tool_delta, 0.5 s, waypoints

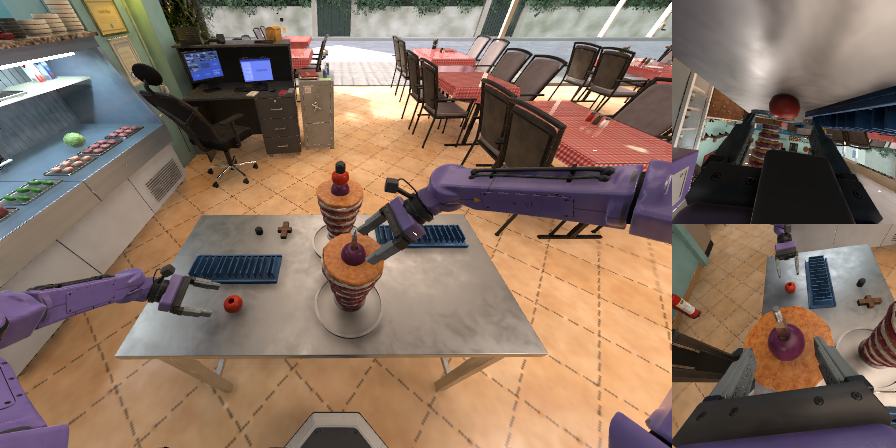R 77 409 346, -71 70 -10, -14 0 99, 80. L -386 656 330, 84 54 8, -10 0 100, 78. Base. Head 0 45. Camera 720, 0 70 71, 100 0 0

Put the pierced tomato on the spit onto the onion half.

R475463422494528503500 L500500500 B500500500
